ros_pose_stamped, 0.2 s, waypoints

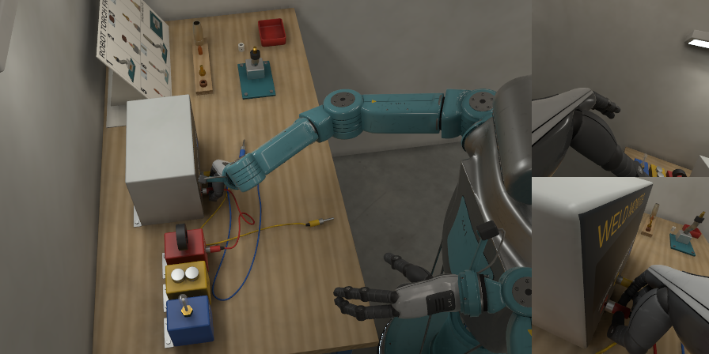R 702 -289 41, 43 10 -90, -4 -99 -13, 2, tips 16 35 106, 18 58 108, 7 45 63. L 445 178 433, 59 -65 -47, -80 -56 -22, 96, tips 15 12 123, 21 -106 124, 4 -106 125. Base. Camera 623 564 1244, -4 -59 -80, -99 11 -3
right_pose: {position: {x: 0.7019, y: -0.2893, z: 0.0407}, orientation: {x: -0.973, y: 0.032, z: -0.221, w: 0.061}}
right_gripper: {position: 0.0017}
right_thumb: {thumb_x: 0.0164, thumb_y: 0.0346, thumb_z: 0.1060}
right_index: {index_x: 0.0183, index_y: 0.0577, index_z: 0.1081}
right_middle: {middle_x: 0.0067, middle_y: 0.0449, middle_z: 0.0631}
left_pose: {position: {x: 0.4447, y: 0.1782, z: 0.4332}, orientation: {x: 0.735, y: -0.443, z: 0.491, w: 0.146}}
left_gripper: {position: 0.0960}
left_thumb: {thumb_x: 0.0151, thumb_y: 0.0119, thumb_z: 0.1231}
left_index: {index_x: 0.0212, index_y: -0.1056, index_z: 0.1243}
left_middle: {middle_x: 0.0041, middle_y: -0.1062, middle_z: 0.1253}
base: {forward: 0.0000, left: 0.0000, turn_left: 0.000}

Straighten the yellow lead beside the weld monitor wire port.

right_pose: {position: {x: 0.7122, y: -0.2873, z: 0.0408}, orientation: {x: -0.973, y: 0.029, z: -0.221, w: 0.063}}
right_gripper: {position: 0.0000}
right_thumb: {thumb_x: 0.0203, thumb_y: 0.0542, thumb_z: 0.0943}
right_index: {index_x: 0.0225, index_y: 0.0387, index_z: 0.0961}
right_middle: {middle_x: 0.0067, middle_y: 0.0450, middle_z: 0.0631}
left_pose: {position: {x: 0.4464, y: 0.1784, z: 0.4327}, orientation: {x: 0.735, y: -0.443, z: 0.491, w: 0.146}}
base: {forward: 0.0002, left: 0.0000, turn_left: 0.000}
